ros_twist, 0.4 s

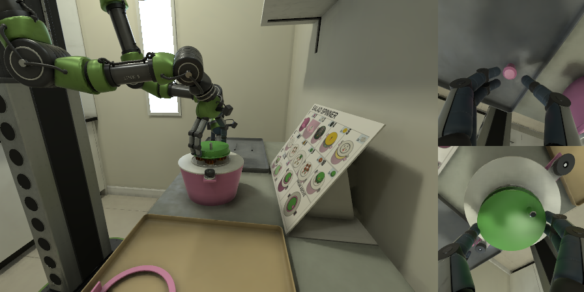R 558 -21 158, 1 0 -100, -47 -88 0, 101, tips 0 -59 145, 12 60 147, -12 59 146. L 519 198 64, -3 7 -100, 43 -90 -8, 35, tips 0 26 146, 12 -25 147, -12 -25 147. Base. Camera 727 -580 336, -24 93 -29, 97 25 -1

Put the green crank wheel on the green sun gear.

right_twist: {linear: {x: -0.001, y: -0.005, z: -0.020}, angular: {x: 0.00, y: 0.00, z: 0.02}}
right_gripper: {position: 0.086}
right_thumb: {thumb_x: 0.000, thumb_y: 0.000, thumb_z: 0.000}
right_index: {index_x: 0.000, index_y: 0.000, index_z: 0.000}
right_middle: {middle_x: 0.000, middle_y: 0.000, middle_z: 0.000}
left_twist: {linear: {x: 0.000, y: 0.000, z: 0.000}, angular: {x: 0.00, y: 0.00, z: 0.00}}
left_gripper: {position: 0.034}
left_thumb: {thumb_x: 0.000, thumb_y: 0.000, thumb_z: 0.000}
left_index: {index_x: 0.000, index_y: 0.000, index_z: 0.000}
left_middle: {middle_x: 0.000, middle_y: 0.000, middle_z: 0.000}
cmd_vel: {linear: {x: 0.000, y: 0.000}, angular: {z: 0.000}}
